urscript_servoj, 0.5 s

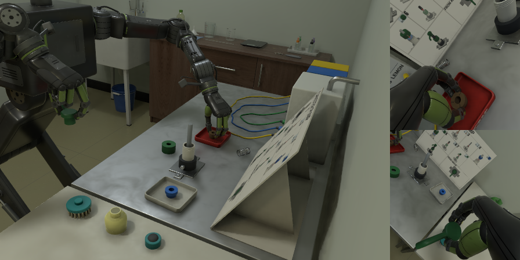R joints 69 75 -42 144 -100 87 -130, 341 -231 224, -1 0 -100, 97 26 -1, 30, tips 15 23 124, 24 68 126, 7 70 125, -10 43 56, -22 42 51. L joints 81 56 -99 99 65 -41 29, 537 226 28, 0 0 -100, -90 43 0, 26, tips 16 -25 124, 24 -66 125, 6 -66 125, -10 -43 56, -22 -42 50. Torso joints 376. Base. Camera 910 -747 563, -37 81 -46, 89 45 7
servoj([1.1988, 1.3107, -0.7338, 2.5121, -1.7403, 1.5242, -2.2605]) # right
rq_move(174) # right
set_thumb([0.015, 0.023, 0.124]) # right
set_index([0.024, 0.068, 0.126]) # right
set_middle([0.007, 0.070, 0.125]) # right
set_ring([-0.010, 0.043, 0.056]) # right
set_little([-0.022, 0.042, 0.051]) # right
servoj([1.4168, 0.9690, -1.7213, 1.7266, 1.1269, -0.7147, 0.5137]) # left
rq_move(187) # left
set_thumb([0.016, -0.025, 0.124]) # left
set_index([0.024, -0.066, 0.125]) # left
set_middle([0.006, -0.066, 0.125]) # left
set_ring([-0.010, -0.043, 0.056]) # left
set_little([-0.022, -0.042, 0.050]) # left
set_torso([0.376])
set_base([0.000, 0.000, 0.0000])

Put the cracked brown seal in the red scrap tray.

rq_move(214) # right
set_thumb([0.017, 0.041, 0.120]) # right
set_index([0.022, 0.058, 0.123]) # right
set_middle([0.007, 0.062, 0.122]) # right
servoj([1.4136, 0.9665, -1.7212, 1.7243, 1.1233, -0.7131, 0.5159]) # left
rq_move(227) # left
set_thumb([0.017, -0.047, 0.118]) # left
set_index([0.022, -0.053, 0.121]) # left
set_middle([0.006, -0.056, 0.122]) # left
set_ring([-0.011, -0.043, 0.056]) # left
set_base([0.000, 0.000, -0.0001])
